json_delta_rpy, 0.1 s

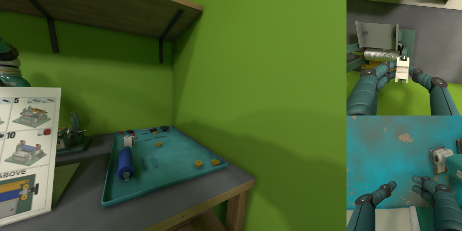R -83 -338 345, 0 0 -100, 34 94 0, 33, tips 0 -26 146, 12 24 147, -12 24 147. L 52 814 967, 5 -1 -100, -95 30 -5, 13, tips 0 13 143, 12 -17 145, -12 -18 145. Base. Head 46 11. Camera 170 62 1048, 68 71 -19, 72 -70 0

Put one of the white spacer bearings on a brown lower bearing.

{"left": {"position": {"x": 0.2, "y": -0.4, "z": -8.8}, "grip": 0.00}}
